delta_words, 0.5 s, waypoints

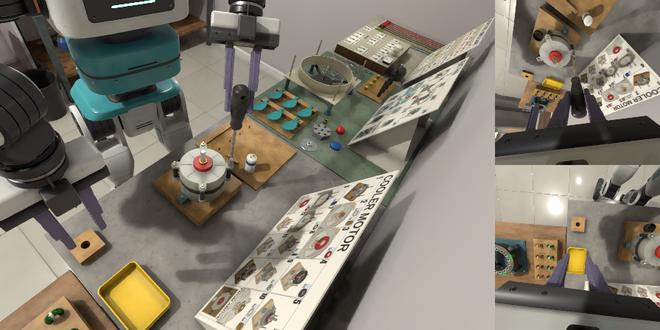R -210 454 209, 0 100 0, 69 0 72, 39. L 31 360 451, 2 78 -62, 100 1 4, 33. Base. Camera 654, 10 76 64, 99 -13 0

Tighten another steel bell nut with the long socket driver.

R right 0 L right 1 down 3 cw 5 close 33 B500500500
